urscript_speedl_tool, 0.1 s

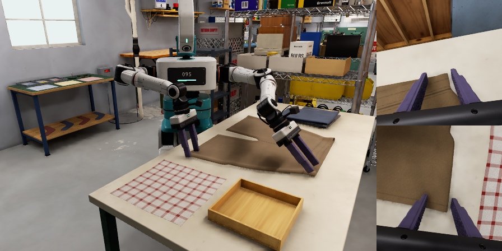R 9 482 1016, 22 97 -14, -54 0 -84, 55. L 433 465 850, 56 70 -44, -63 0 -78, 55. Base. Camera 499, -1 34 94, 100 2 0

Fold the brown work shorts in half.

speedl(in_tool([0.010, -0.001, -0.028, 0.00, 0.00, 0.00]), a=5) # right
rq_move(146) # right
speedl(in_tool([0.006, 0.002, -0.002, 0.00, 0.00, 0.00]), a=5) # left
rq_move(146) # left
set_base([0.000, 0.000, 0.00])
